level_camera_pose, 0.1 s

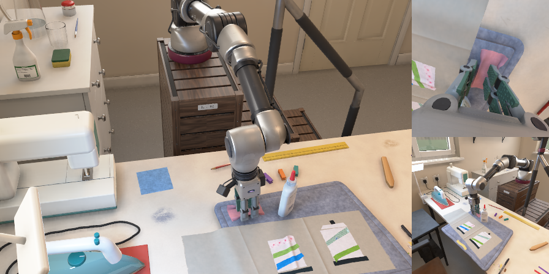R 131 873 757, 12 99 3, -27 1 96, 26. Camera 911, 1 63 78, 100 -2 0
R533718439512599503473501596026

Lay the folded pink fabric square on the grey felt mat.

R532711439512599503473501596049
